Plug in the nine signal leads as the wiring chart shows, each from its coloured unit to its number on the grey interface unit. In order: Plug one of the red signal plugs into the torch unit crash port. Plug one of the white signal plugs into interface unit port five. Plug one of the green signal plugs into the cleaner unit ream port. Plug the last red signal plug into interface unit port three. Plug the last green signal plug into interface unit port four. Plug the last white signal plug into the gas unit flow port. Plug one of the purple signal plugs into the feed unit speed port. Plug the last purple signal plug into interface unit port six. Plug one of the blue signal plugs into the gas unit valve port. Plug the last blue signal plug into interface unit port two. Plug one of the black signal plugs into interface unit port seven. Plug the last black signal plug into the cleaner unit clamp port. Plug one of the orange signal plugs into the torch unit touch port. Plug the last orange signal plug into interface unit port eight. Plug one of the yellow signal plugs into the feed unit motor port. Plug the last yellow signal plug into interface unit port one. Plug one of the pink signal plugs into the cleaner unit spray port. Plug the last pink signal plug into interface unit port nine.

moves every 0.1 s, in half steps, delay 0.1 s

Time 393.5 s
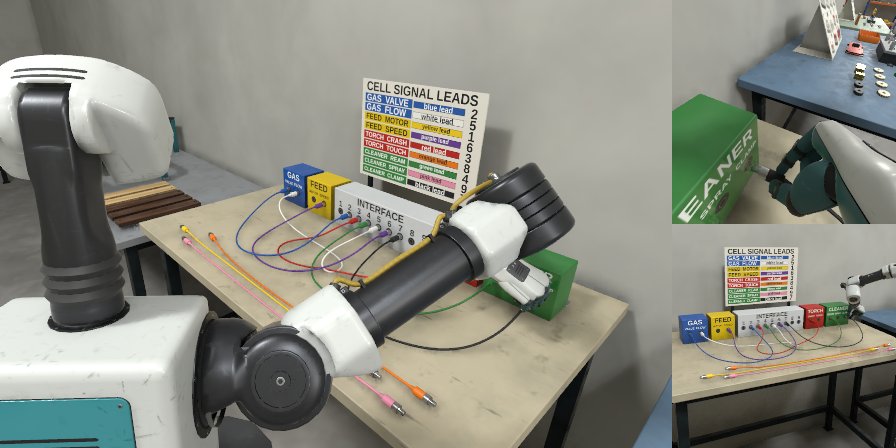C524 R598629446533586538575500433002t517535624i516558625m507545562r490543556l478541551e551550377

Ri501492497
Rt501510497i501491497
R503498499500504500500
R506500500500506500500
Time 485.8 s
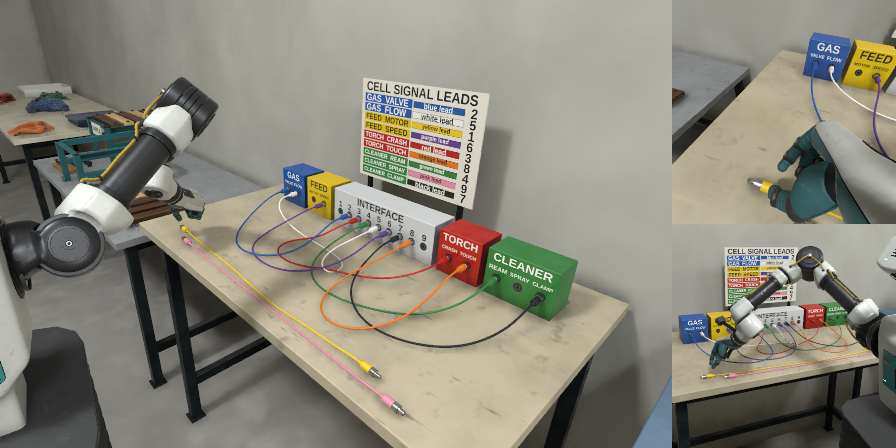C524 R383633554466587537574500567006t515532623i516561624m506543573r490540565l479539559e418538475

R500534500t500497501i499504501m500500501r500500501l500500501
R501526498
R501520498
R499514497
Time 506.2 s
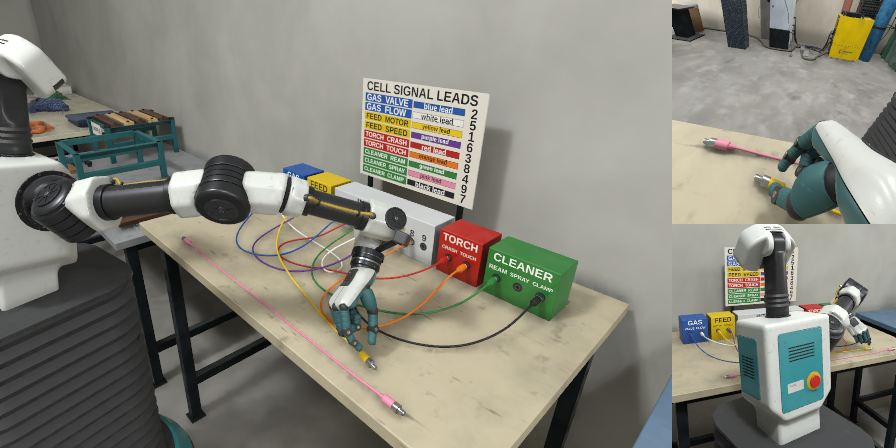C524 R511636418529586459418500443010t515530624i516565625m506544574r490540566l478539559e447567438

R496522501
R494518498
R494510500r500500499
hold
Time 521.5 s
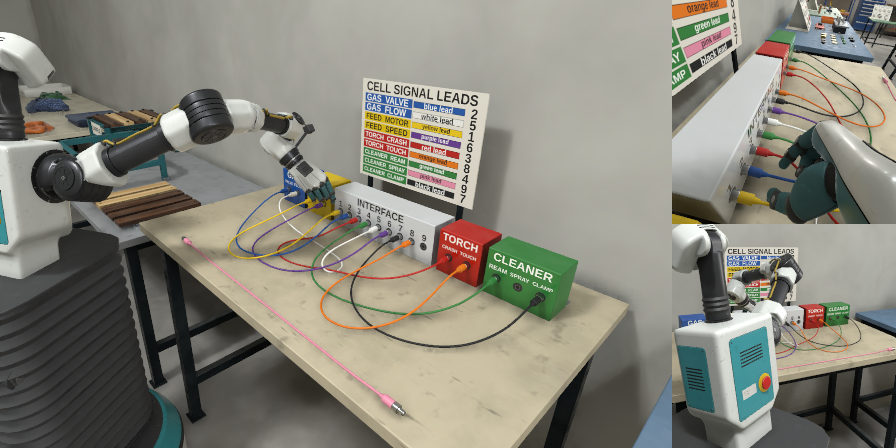C524 R491615552540587528553502415014t515527624i515567625m507544573r490540565l478540557e424546494

R521502418501568504500l500500502
R517504419499570504500
R509506422497570501500m500500501
R502506429496572499500
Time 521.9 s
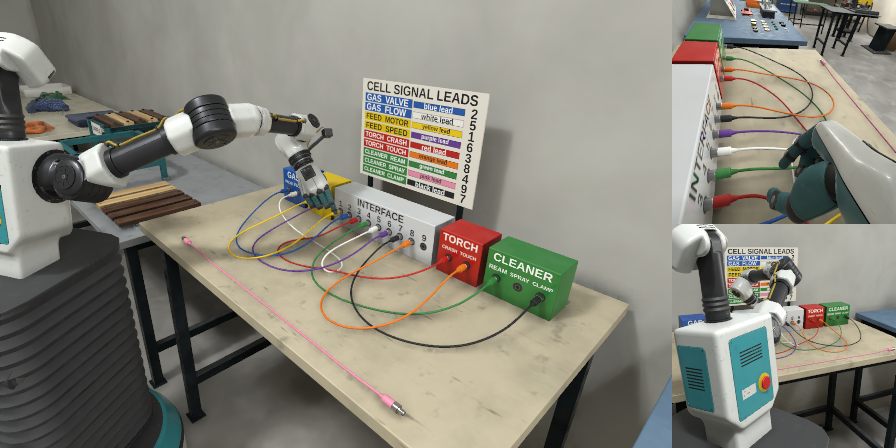C524 R495617535546589506508503400014t515527624i515567625m506543574r490540566l478540559e425549498

R494508434497570497500l501499501
R489510436497568497500
R487514447495560496500
R488512457495552496500
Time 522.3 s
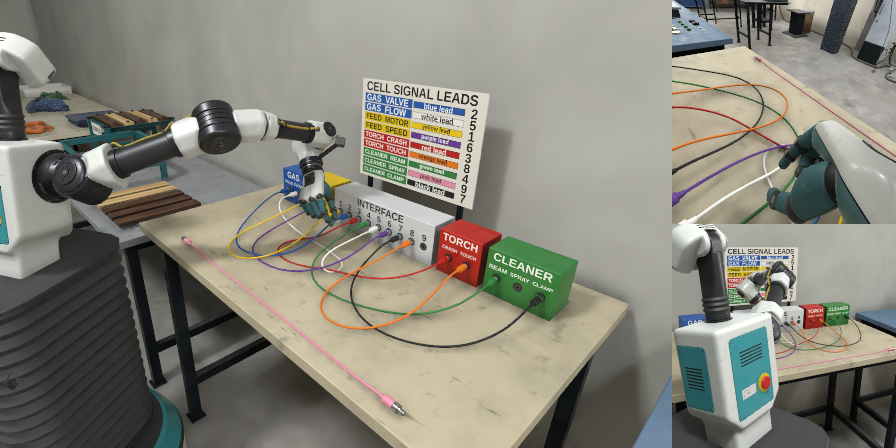C524 R494620522545587482461501408014t515527624i515567625m506543574r490540566l479539560e427554504

R489506477497530497500
R493500489499512497500
hold
hold
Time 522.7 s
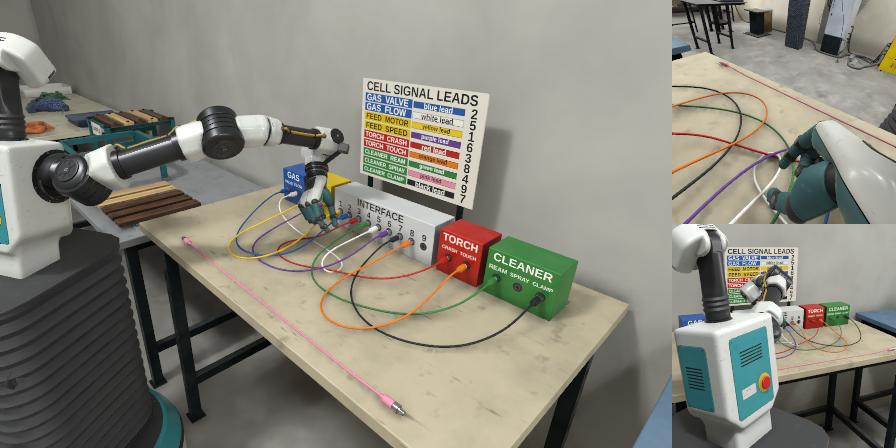C524 R493621519544586474449500414014t515527624i515567625m506543574r490540566l479539560e427556506

hold
B499499499
B496495494
B492489488
B488484482
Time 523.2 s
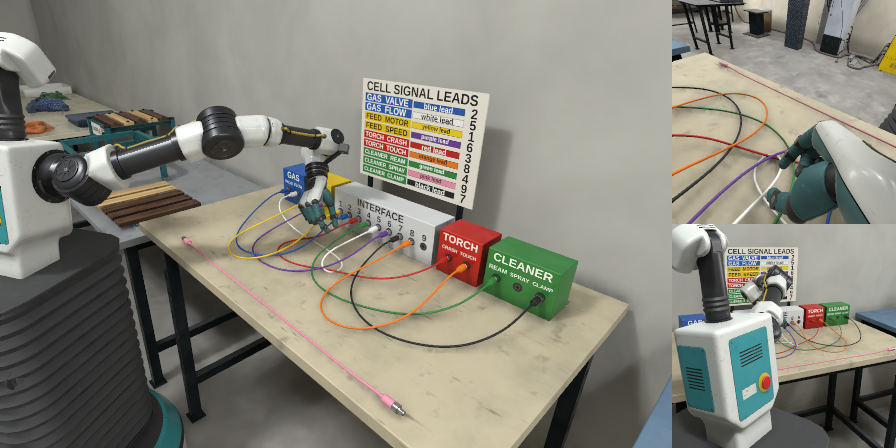C524 R493621516543586474448500415014t515527624i515567625m506543574r490540566l479539560e429557502

B484479476
B481474471
B478470467
B475468464
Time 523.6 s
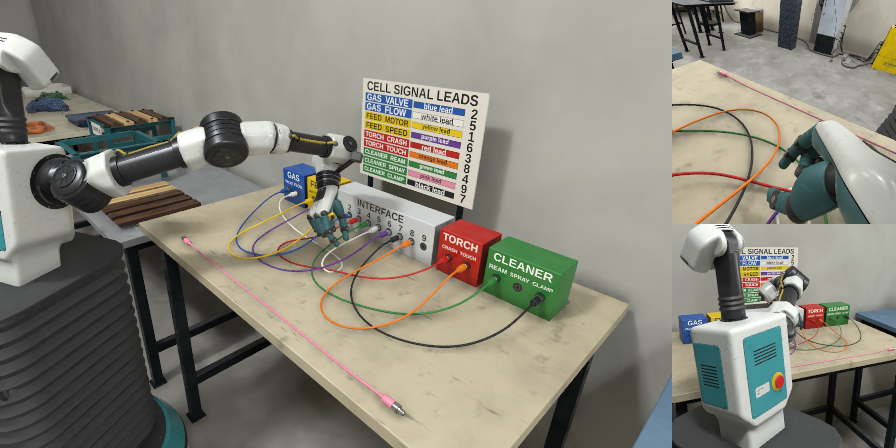C524 R502621492541586471442500419014t515527624i515567625m506543574r490540566l479539560e437557481

B473466461
B472465460
B473465460
B474466461
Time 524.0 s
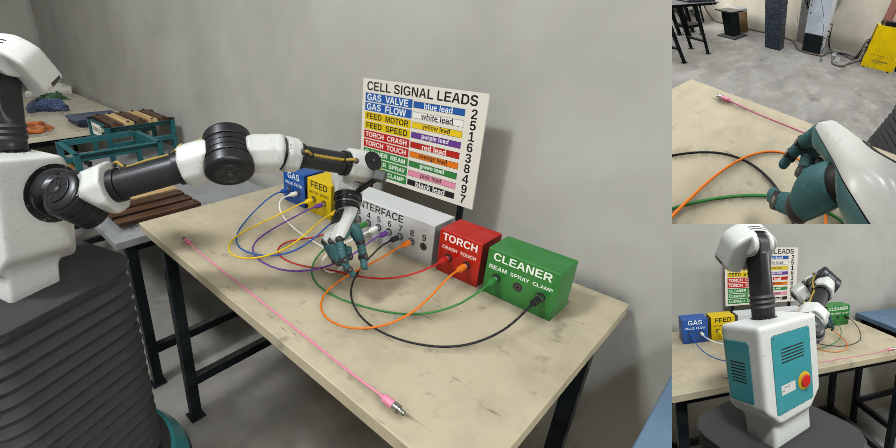C524 R511621454538586467433501426014t515527624i515567625m506543574r490540566l479539560e445556451

B474467462
B476469465
B480473470
B483477474
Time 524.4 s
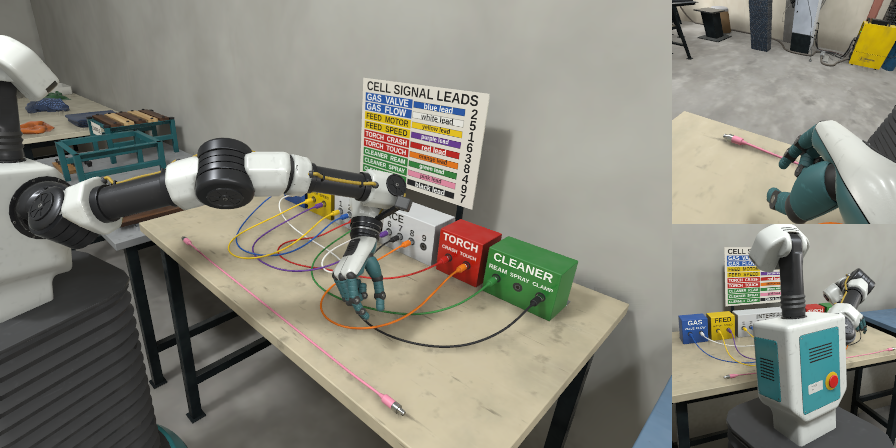C524 R515621418534586463425501433014t515527624i515567625m506543574r490540566l479539560e449556423

B487483480
B491488486
B495493492
hold
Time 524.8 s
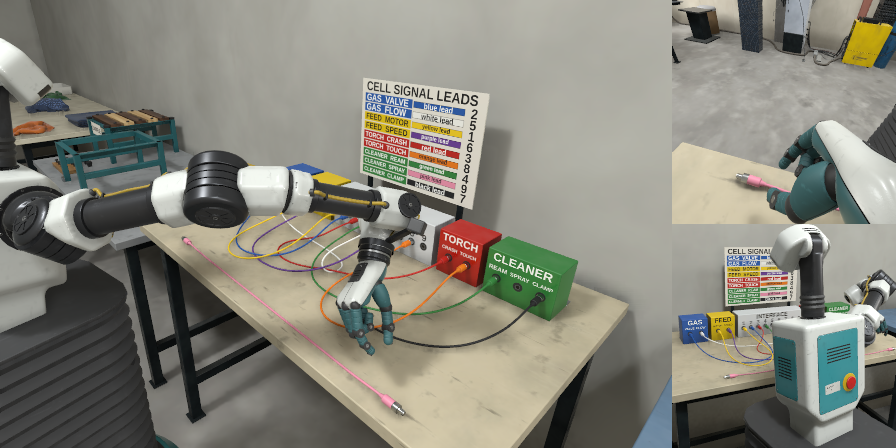C524 R515621400532586461422501437014t515527624i515567625m506543574r490540566l479539560e450556411

hold
hold
hold
hold
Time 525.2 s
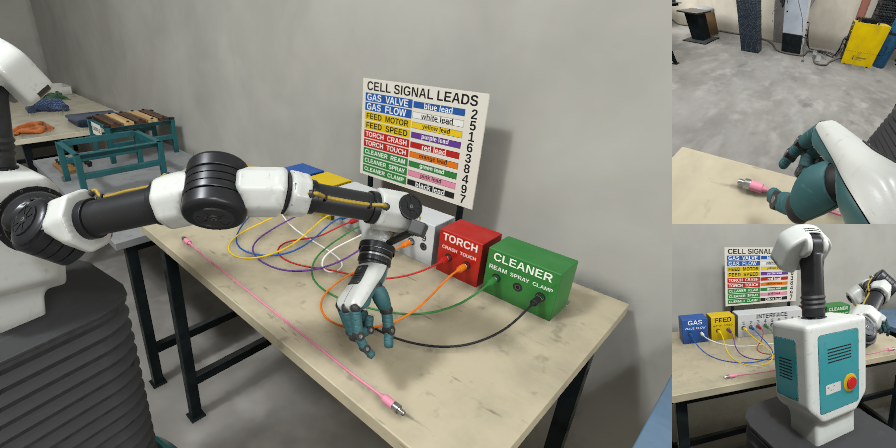C524 R515621400532586461422500438014t515527624i515567625m506543574r490540566l479539560e450556411

hold
hold
hold
R503516486500498500500t500501500
R510536472500496500500t500507499i500494499m500500499r500500499l500500499
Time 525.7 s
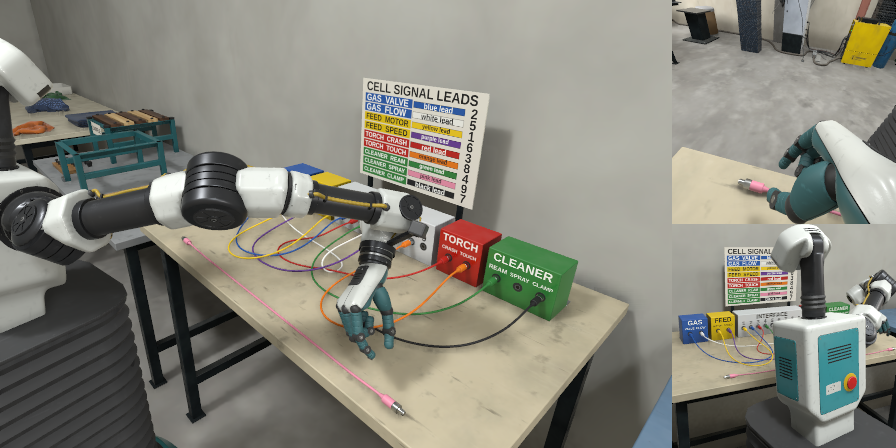C524 R515621399532586461422500438014t515527624i515567625m506543574r490540566l479539560e450557411

R515554459500496500500t500502500i500498500m500501500l500501500
R514556461500496500500t501509498i501492498m500500499l500500499
R508552473t500499500i500502500m500500501l500500501
R500540489501498498500t500497501i500501501
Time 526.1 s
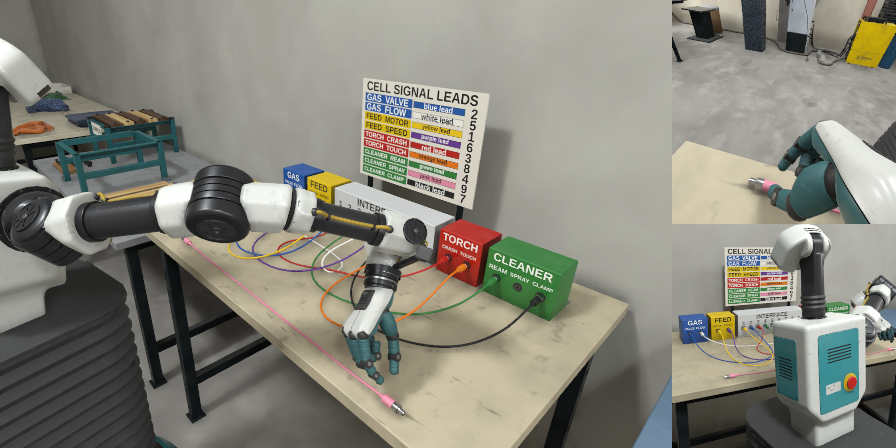C524 R519633392532586461424500435005t516533624i516562624m506544574r490540566l479539559e452564411

R496528499t499495501i499503501r500500501
R493522502i499501501
R494516500
R496512501
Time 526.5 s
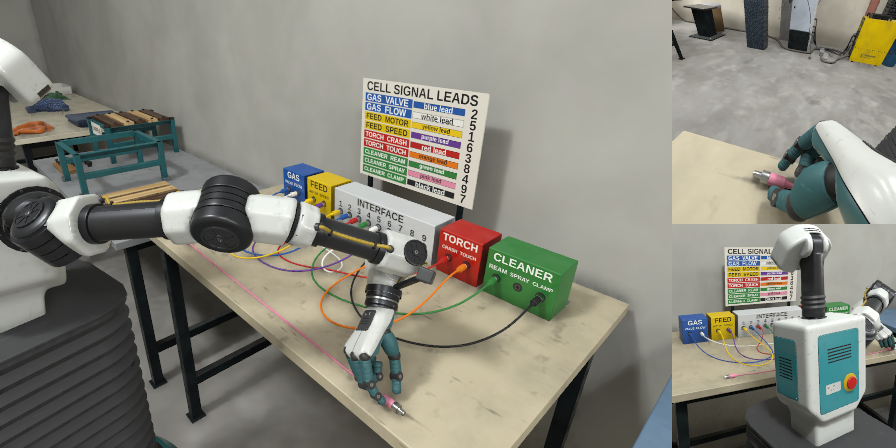C524 R519640391533586462424501435011t515529624i515565625m506543575r490540566l479539560e453567412

R496506499
hold
hold
Rt500505500i501494500
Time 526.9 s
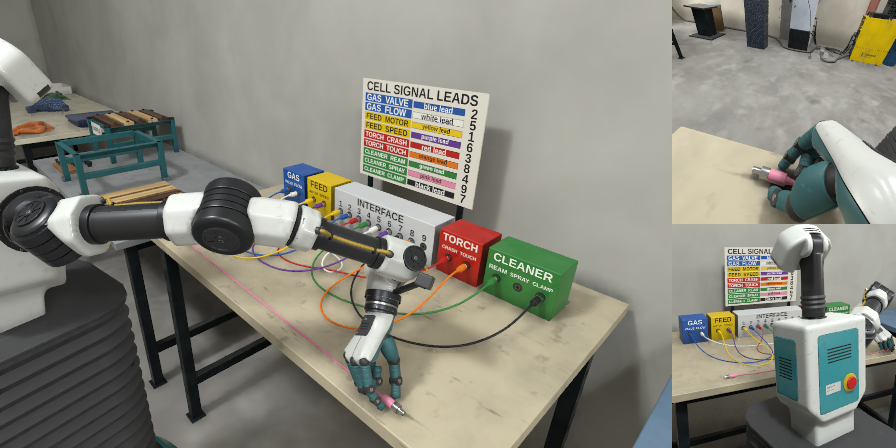C524 R519641391533586462424501435011t515529624i515565626m506543575r490540566l479539560e453568413

hold
Rt500505500i501493500
Rt500505500i501493500
Rt500504499i501494498r500500499l500500499
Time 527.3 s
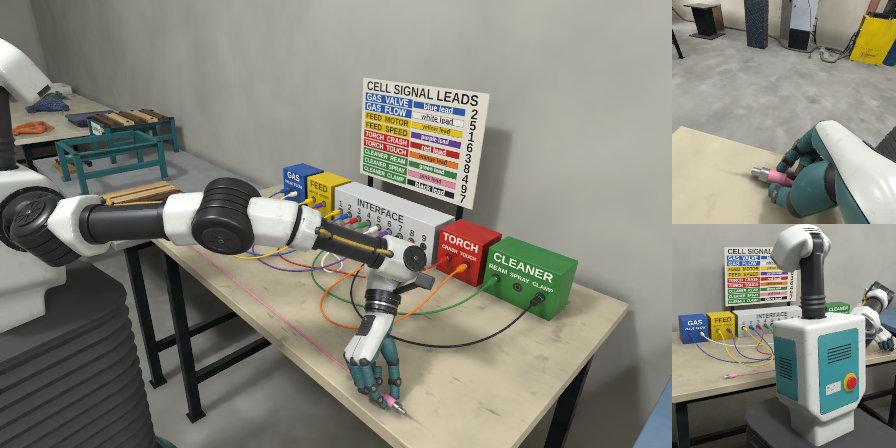C524 R519641391533586462424501435005t515532625i516560626m506543575r490540566l479539560e453568413

Rt501513495i502486494m500500497r500500498l500500498
Rt502522491i504479490r500500497l501500497
Rt501518494i502485494m500500497r500500497
Rt501511497i499491497m500500497r500500497l501501497
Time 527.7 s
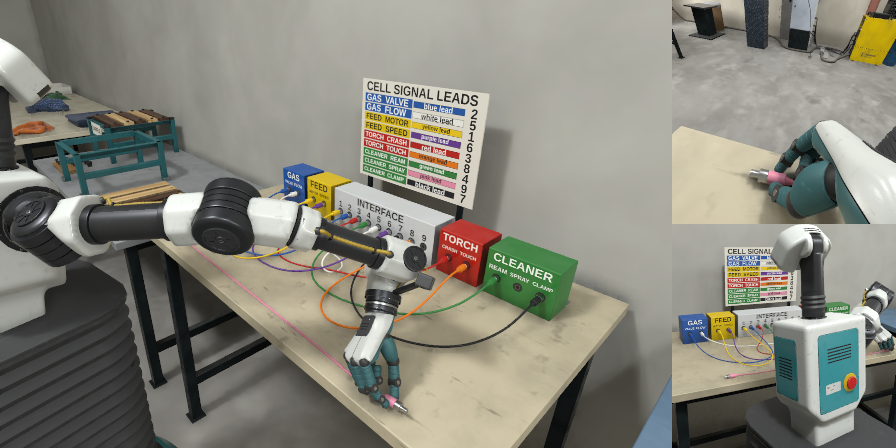C524 R519641391533586462424501435002t515534624i523557625m506544572r490540564l479539557e453568413

Rt502511497i495490496m500500497r500500497
Rt503513496i500486495m500500497r500500497l500500498
R494494500t503510497i501490496m500500497r500500497l500500498
Rm500500497l500500498
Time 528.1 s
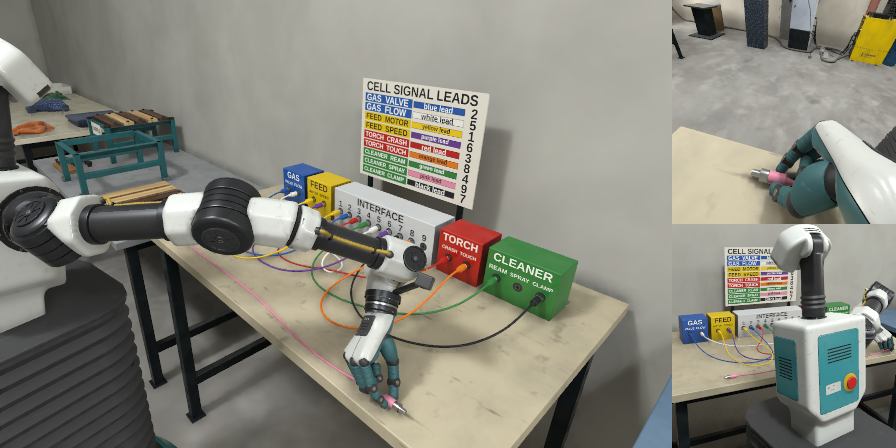C524 R519641391533586462424501435003t515534624i516558625m506544568r490540560l479540555e453567412

Rm500500497r500501497l500501498
R496494499t501510497i501490497m500500497l500501498
hold
R496494501m500501498r499501499l500501498
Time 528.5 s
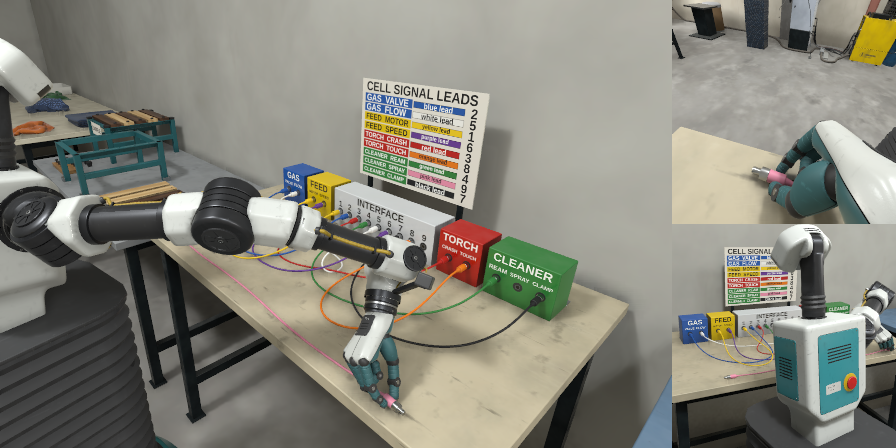C524 R519641391533586462424501435003t516534624i516559625m506544565r490541557l479541552e453567412

R496494501
hold
Rm500500499r500501499
hold
R496492501
R496478501
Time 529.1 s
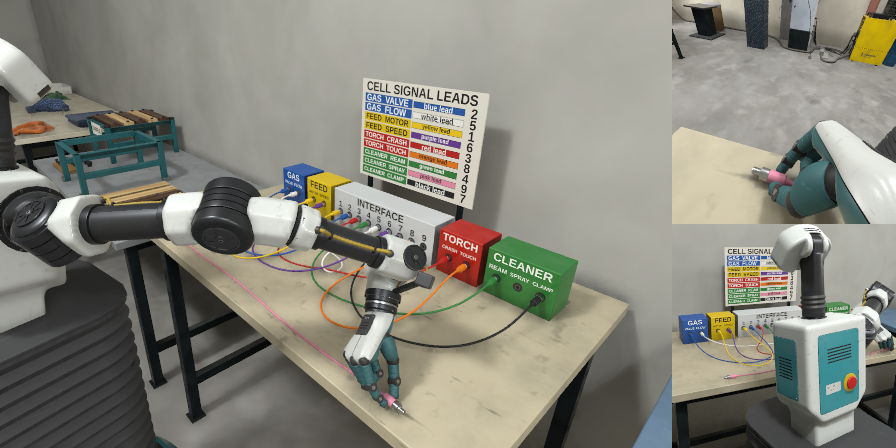C524 R519641392533586462424501435004t516534624i516559625m506545563r490542556l478541551e453567412

R496462501500498500500
R499444504500494500500
R502436511500486500500
R515446529500466500500
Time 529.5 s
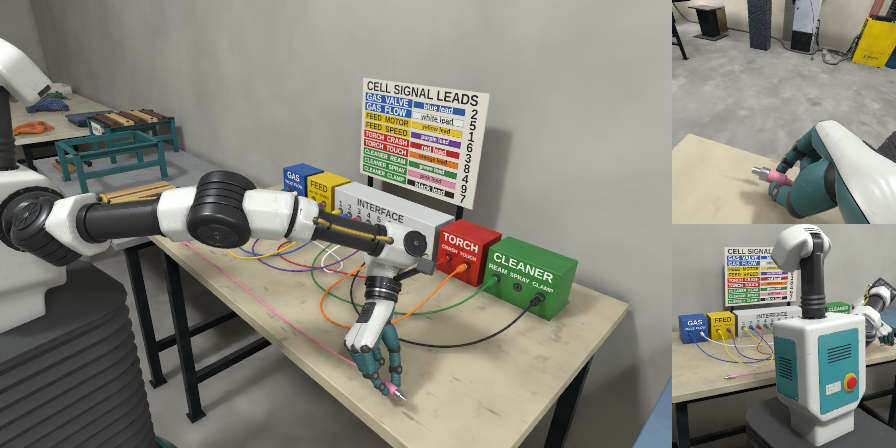C524 R520631393535586464427501431004t516534624i516559625m506545563r490542556l478541551e451562410

R527464542500446500500
R535476549498436499500
R537482550498434499500
R538484548500432500500
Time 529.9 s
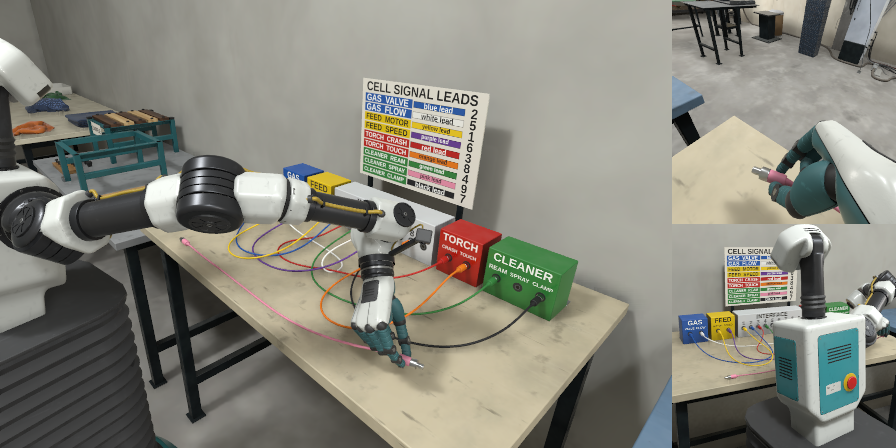C524 R528626403546586480461500408004t516534624i516559625m506545563r490542556l478541551e448556407

R537484543500432500500
R537482543501432498500t500512496i502487495r500501500
R539482546501432498500t501515495i503485494
R542484549500432500500t501517494i503483493
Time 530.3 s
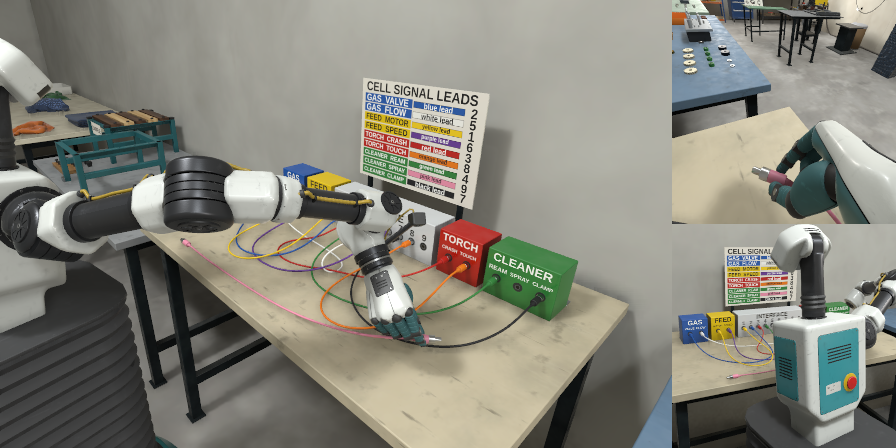C524 R537624413550586504508500400003t516534624i516558625m506545563r490543556l478541551e446555399

R542486549500434500500t501520493i503481493
R537486543501442498500t502522491i504479491
R528486534501454498500t502523491i504478491
R515488518501474498500i504478490
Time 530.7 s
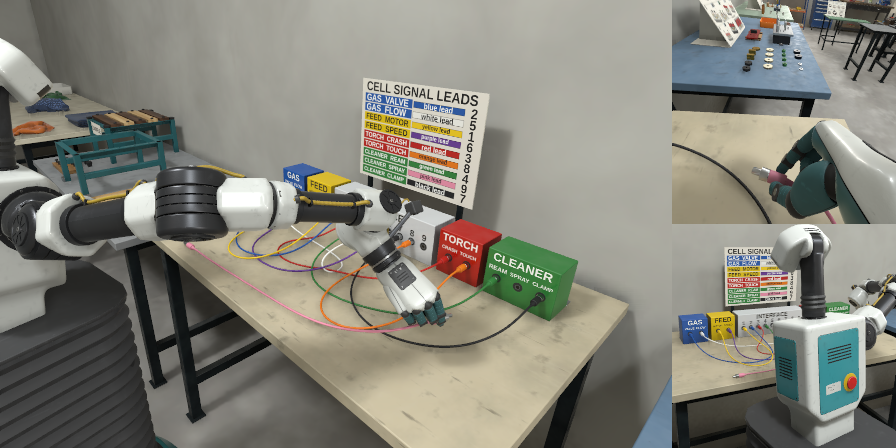C524 R545622423544587523547500412003t516534624i516558625m506545563r490543556l478541551e445557396

hold
Rt501519493i502481492r500501499
Rt502511496i499488495
Rt503509497i499490496
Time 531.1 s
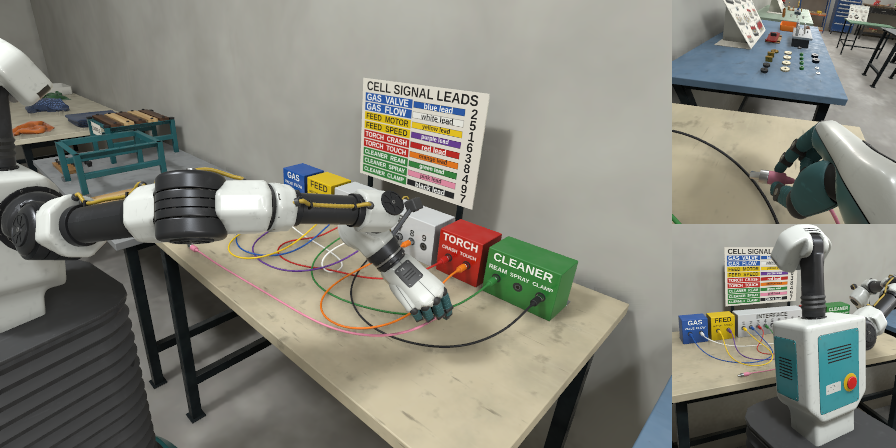C524 R546621424543586525551500414003t514534624i516558625m506545563r490543556l478541551e445557395

Ri502491497
hold
hold
B501498501
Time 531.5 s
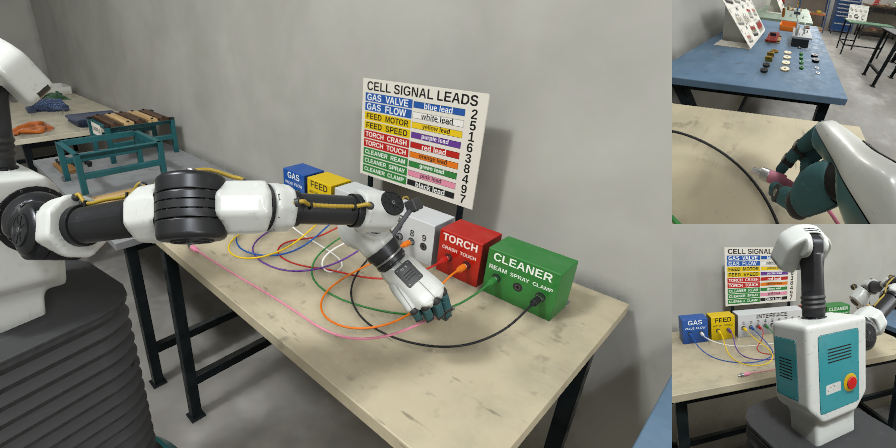C524 R546621424544586525551500414004t516533624i516558625m506545563r490544556l478541551e445557395

B507491504
B516480510
B525468515
B531459519
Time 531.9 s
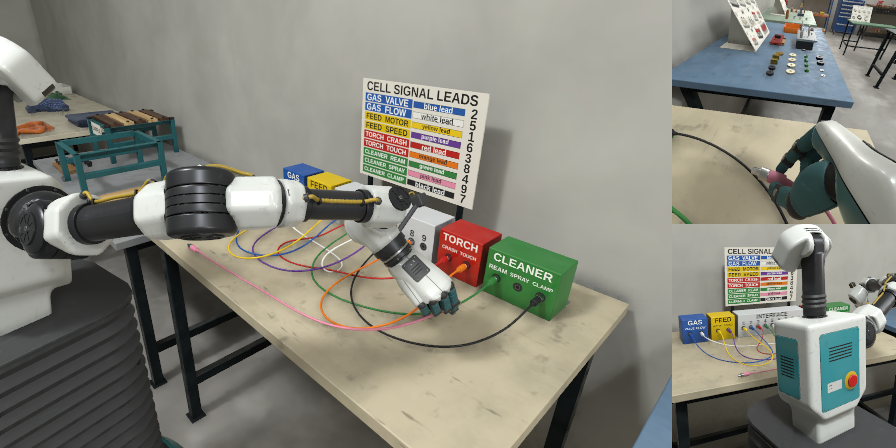C524 R554620429543586527553500415004t516533624i516558625m506545563r490544556l478541551e456557399

B535455521
B534456521
B530462519
B523471515
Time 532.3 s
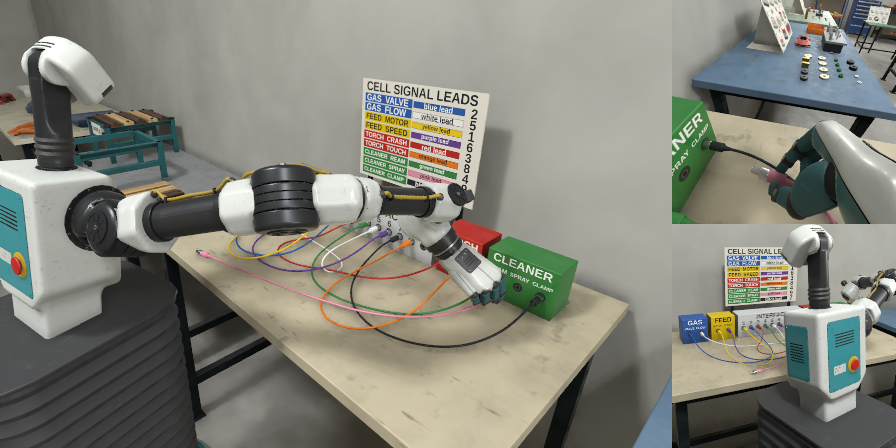C524 R580622443541587529558500418004t516533624i516558625m506545563r490543556l478541551e481557406

B512484508
hold
hold
hold
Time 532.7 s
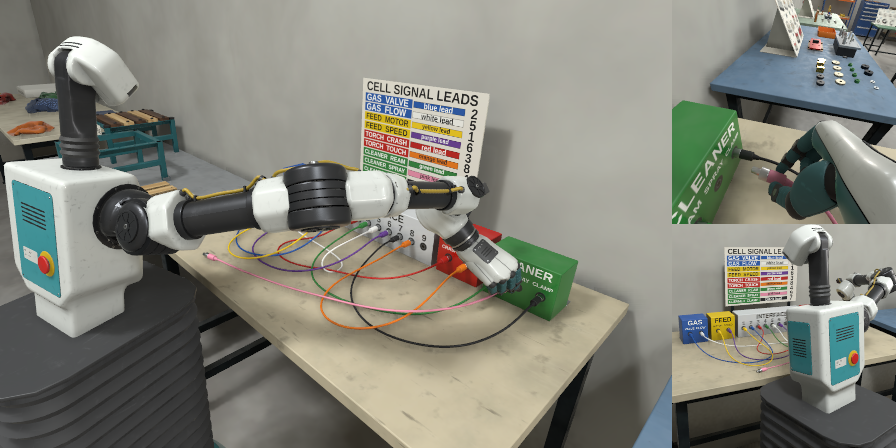C524 R584620447541586530559500419004t516533624i516558625m506545563r490544556l478541551e486557407

hold
hold
hold
hold
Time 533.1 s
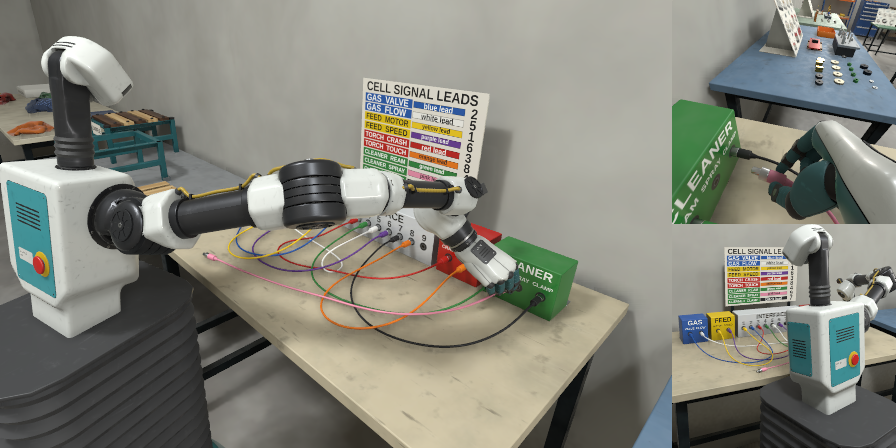C524 R584622447541586529559500419004t516533624i516558625m506545563r490544556l478541551e486557409

hold
hold
hold
R499508508500486500500
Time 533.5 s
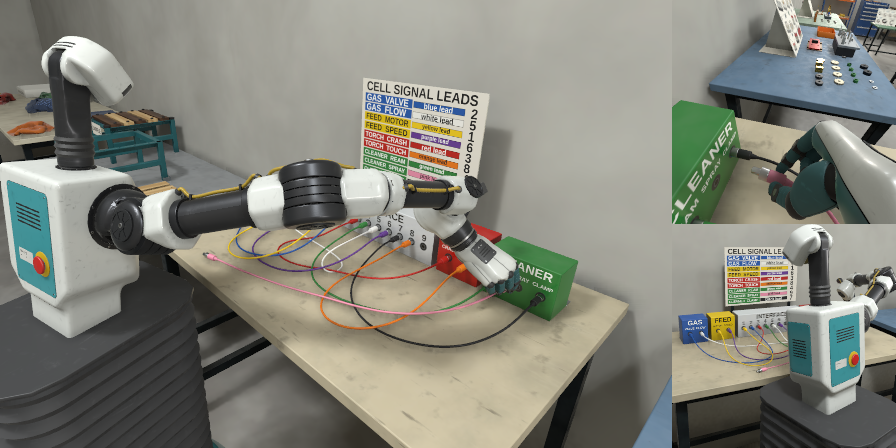C524 R584621447541586530559500419004t516533624i516558625m506545563r490543556l478541551e486557408

R503520520500476500500
R509532522500480500500
R514534520500490500500
R517528519t500513496i501488496
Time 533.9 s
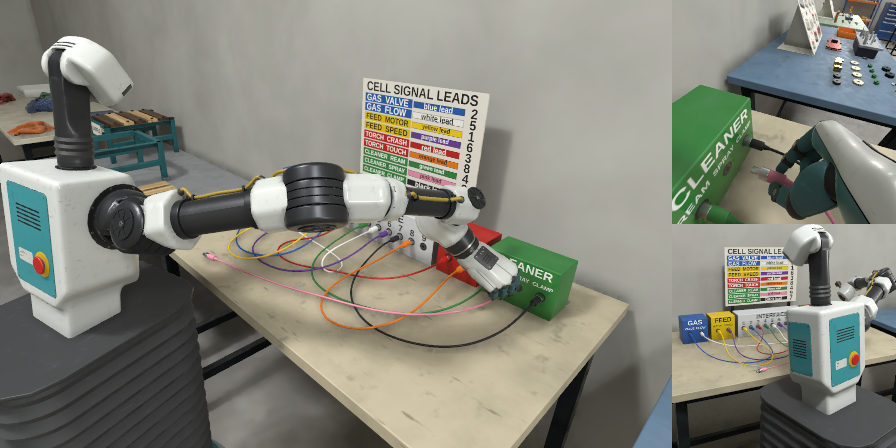C524 R586628451536587534568500427004t516533624i516558625m506545563r490544556l478541551e488558412

R517518519t501515495i502485495
R508508513t501517494i502483493
R501500504t501515495i502485494
Rt501510498i502490497
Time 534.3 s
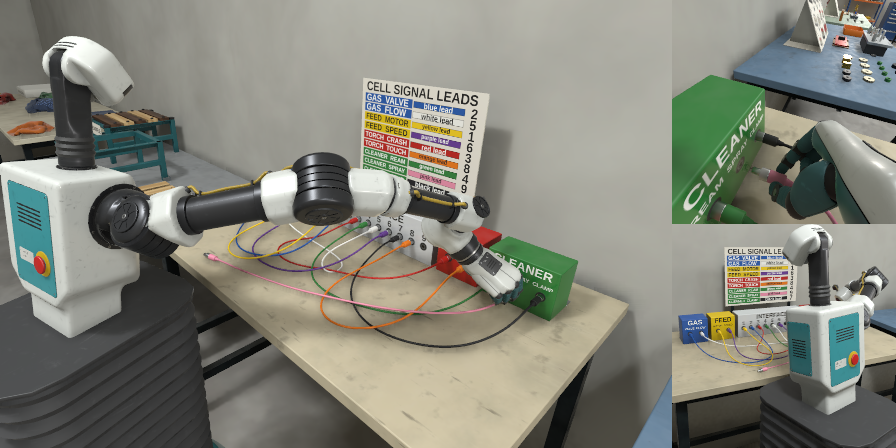C524 R589631454536587534568500427003t516534624i516558625m506545563r490544556l478541551e490558419

Rt501510497
hold
R499496502
R505496508
